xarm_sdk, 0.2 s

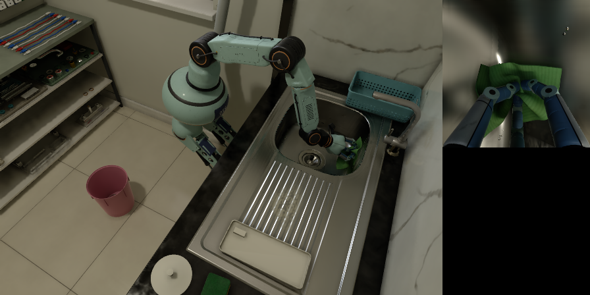R 668 35 704, 74 45 -50, 67 -43 60, 6, tips 0 -1 146, 10 11 148, -13 11 142. Base. Camera 543 -958 1714, -31 56 -77, 88 47 -1
arm.set_servo_cartesian([667.7, 35.0, 703.7, 129.7, -38.3, 94.2])
arm.set_gripper_position(33)
arm.move_thumb(0.0, -0.6, 145.9)
arm.move_index(9.8, 11.1, 147.6)
arm.move_middle(-12.9, 10.8, 142.0)
base.move(0.0, 0.0, 0.0)

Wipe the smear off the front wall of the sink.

arm.set_servo_cartesian([671.6, 36.8, 705.4, 132.3, -38.6, 93.1])
arm.set_gripper_position(85)
arm.move_thumb(0.0, 22.5, 129.8)
arm.move_index(-19.0, -11.3, 123.3)
arm.move_middle(0.2, 0.1, 132.5)
